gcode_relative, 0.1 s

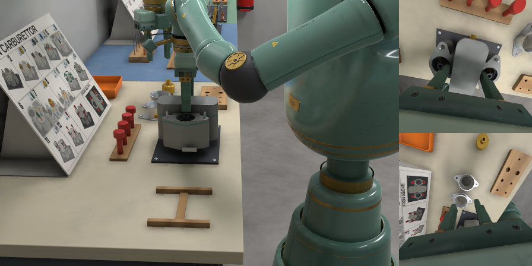R 398 -339 161, 0 0 -100, -97 -25 0, 40. L 367 -107 112, 0 0 -100, -28 -96 0, 70. Base. Camera 590 1008 529, -20 -89 -40, -98 22 -1

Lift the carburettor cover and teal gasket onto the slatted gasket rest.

G4 P0
